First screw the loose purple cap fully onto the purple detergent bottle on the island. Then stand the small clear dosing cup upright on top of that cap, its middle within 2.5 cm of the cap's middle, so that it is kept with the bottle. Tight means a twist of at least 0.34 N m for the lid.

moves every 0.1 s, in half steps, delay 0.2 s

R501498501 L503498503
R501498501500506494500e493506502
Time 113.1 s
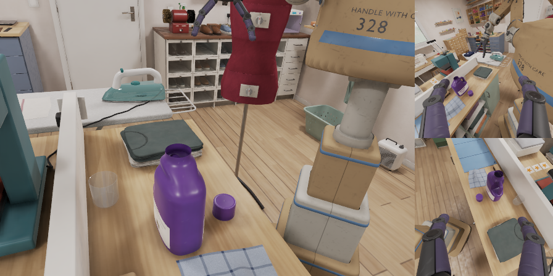C531 R509533439499579439400499501126t500426646i500574647e533450527 L628492384417530547552514584126t500575646i500426647e722511366

R499500501501514487500e483516509
R496502502499530475500e470536518
R493506499498548460500e457556526
R491512498499562448500e450564522
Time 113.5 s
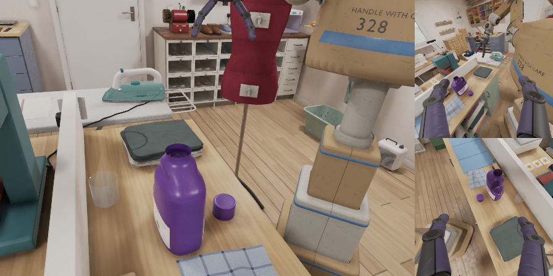C531 R509534438500579439401509512126t500426646i500574647e530454529 L628492384417529547552514584126t500575646i500426647e722511366

R491516495502572439500e458546505 L500498503
R493520493501578433500
R494522492501580431500
R495524493501582431500
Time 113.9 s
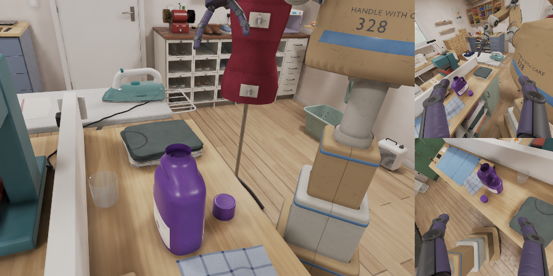C531 R506537437503579438431546555126t500426646i500574647e522464531 L627492384417530547552514584126t500575646i500426647e722511366

R497526494501582433500
R500526494500578435500
R501528493500578432500
R501530490500580432500
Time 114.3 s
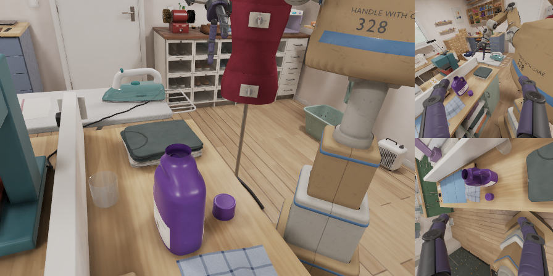C531 R505543435505577436500564577126t500426646i500574647e517468530 L628492384417530547552514584126t500575646i500426647e722511366

R502532489501580433500
R504534490501580433500
R504536490500580432500
R506536487498580434500
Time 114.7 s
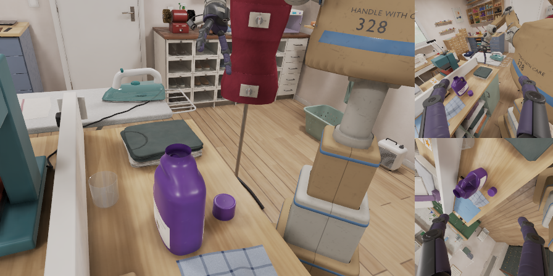C531 R505551432505574433570545556126t500426646i500574647e512473529 L628492384417530547552514584126t500575646i500426647e722511366

R508536485500580432500
R508538485501580433500
R508540485500580432500
R509540484500580432500
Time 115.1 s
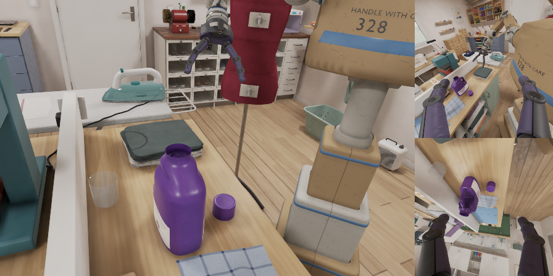C531 R506559429502573431600501504126t500426646i500574647e507479526 L628492384417530547552514584126t500575646i500426647e722511366

R509540481500580432500
R510540480507580433500
R512540478517580434500
R512536478525576437500
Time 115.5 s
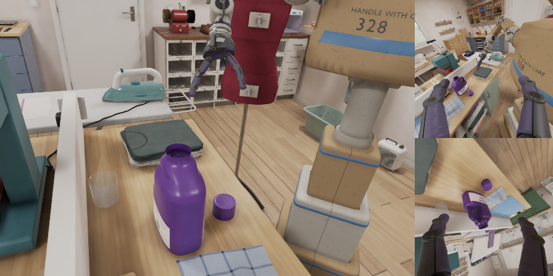C531 R507568425498574433575456450126t500426646i500574647e501487520 L628492384417530547552514584126t500575646i500426647e722511366

R509536476534576436500
R509534476540574436500
R507534474541574434500
R509534476538574435500
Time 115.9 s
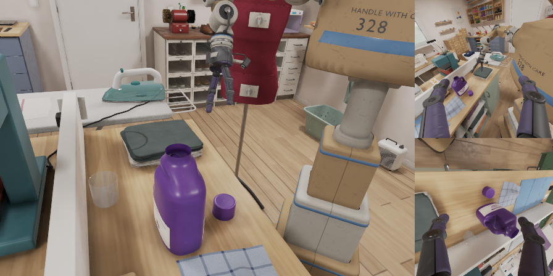C531 R509577420504587451513451414126t500425646i500574647e493506506 L628492384417530547552514584126t500575646i500426647e722511366

R512536475534576436500
R513536474523580442500
R514538472515588446500
R513538474504592457500
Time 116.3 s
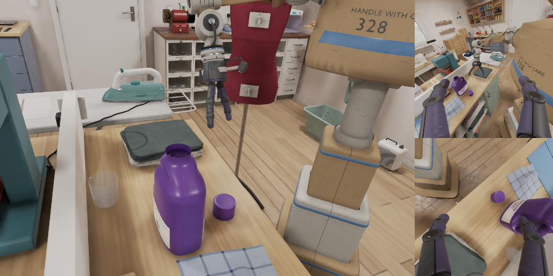C531 R511585414523590464447481417126t500426646i500574647e493519492 L627492383417530547552514584126t500575646i500426647e722511366

R514538472493596469500
R516530477488584481500
R513518482485564492500
R511514485487548499500
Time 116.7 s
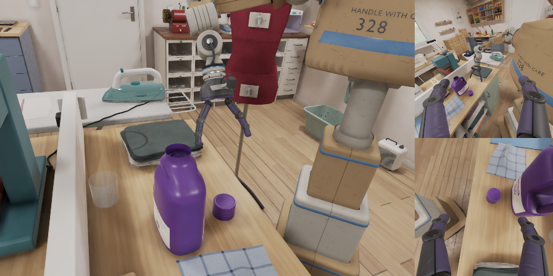C531 R514593408517584449405500467126t500425646i500574647e495524497 L628492384417530547552514584126t500575646i500426647e722511366

R512512484489540501500e517542505
R512512484489540501500e539584508
R511514485487544502500e560608511
R508516485487550505500e568608508
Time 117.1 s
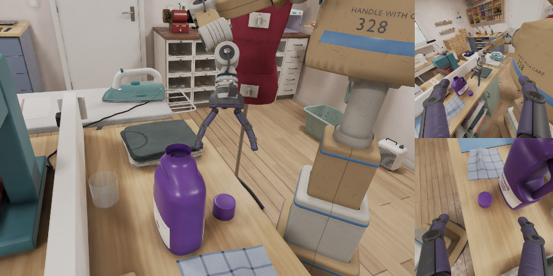C531 R515597403500580440400500499126t500425646i500574647e499533499 L628492383417530547552514584126t500575646i500426647e722511366

R510514480487552505500e579602502
R513514477487550505500e592598503
R514520470489546503500e583580489
R519530461492538503500e552552458
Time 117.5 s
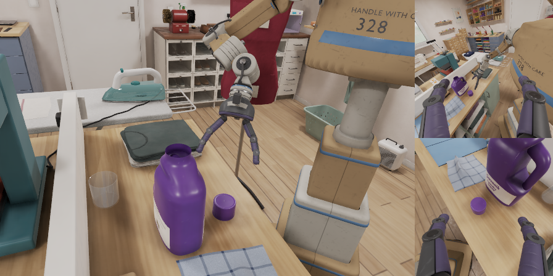C531 R516600399477574437406500534126t500425646i500574647e515554500 L628492384417530547552514584126t500575646i500426647e722511366

R515530457495526506500e524528438
R508522464497514506500e515518446
R505512474
hold
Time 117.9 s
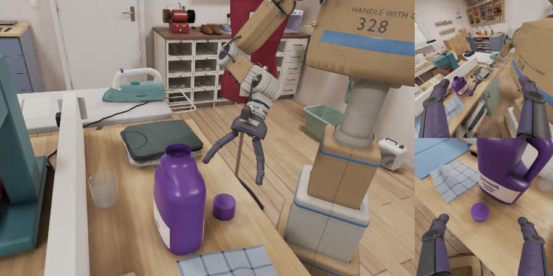C531 R519607391464572441415500553126t500425646i500574647e523563491 L628492383417530547552514584126t500575646i500426647e722511366

L500496506
hold
hold
hold
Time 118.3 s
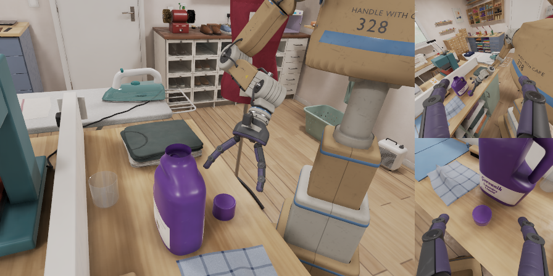C531 R519608389463571440415500553126t500425646i500574647e523563489 L628492384417530547552514584126t500575646i500426647e722511366

hold
R501496501
hold
R500496503
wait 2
R498516496t500504500i500495500
R494538489t500512500i500488500
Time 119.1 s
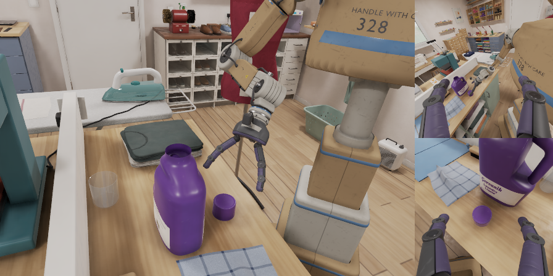C531 R519607389463571440415500553126t500425646i500574647e523563489 L628492384417529547552514584126t500575646i500426647e722511366

R489552482t500512500i500489500
R488556481t500510500i500489500
R489550482t500507500i500489500
R491542486t500505500i500489500e509504478
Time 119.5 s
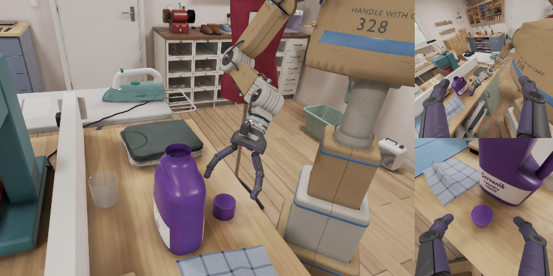C531 R517616386462571440415500553108t500438646i500562647e527566486 L628492384417530547552514584126t500575646i500426647e722511366

R492528490t500505500i500489500
R494516495t500506500i500489500
Rt500507500i500489500
Rt500508500i500489500
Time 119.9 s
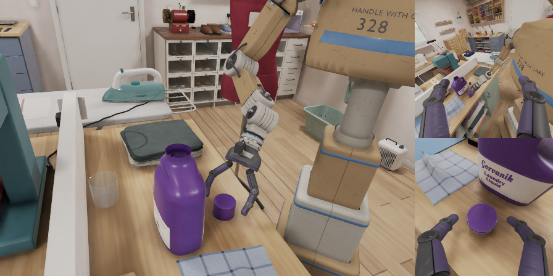C531 R516624383462571440415500553087t500445646i500549647e529566483 L628492383417530547552514584126t500575646i500426647e722511366

Rt500508500i500489500
Rt500508500i500489500
Rt500508500i500495500
Rt500508500i500496500
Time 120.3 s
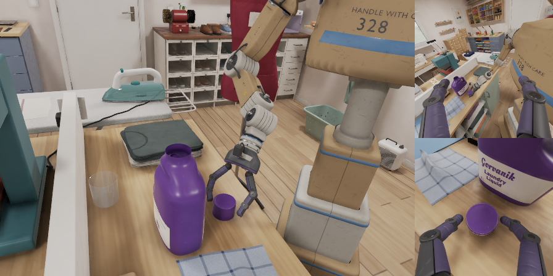C531 R515625383463571440415500553064t500455646i500536647e529567483 L628492384417529547552514584126t500575646i500426647e722511366

R501498501t500511500
Rt500508498i500484496
Rt500517495i500467488
Rt500525492i500456480
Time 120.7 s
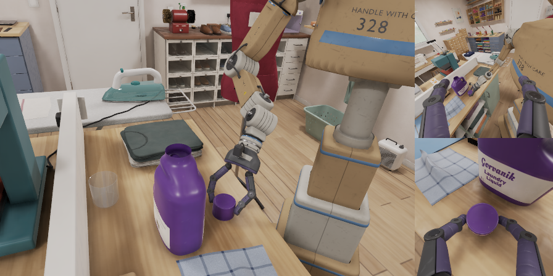C531 R516625382463571440415500553053t500464647i500533647e529567483 L628492383417529547552514584126t500575646i500426647e722511366

Ri500461484
Rt500528492
Rt500527493i500463485e517510502
Re540520507
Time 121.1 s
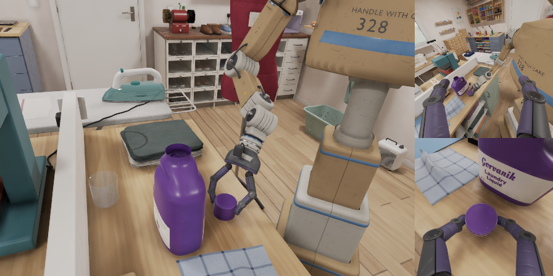C531 R516625382463571440415500553050t500462646i500529646e529567483 L628492383417529547552514584126t500575646i500426647e722511366

Rt500526493i500463485e554524506
Ri500464486e560524503
R500496503t500525494e557520500
R499482501e534512501
